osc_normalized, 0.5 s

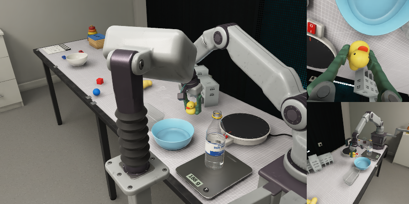R 532 -94 866, 3 -17 -98, 98 19 0, 37. Camera -232 578 1442, 75 -47 -47, -55 -83 -5

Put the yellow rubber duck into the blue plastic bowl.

[-0.039, 0.408, -0.022, 0.000, 0.000, 0.000, 0.28]
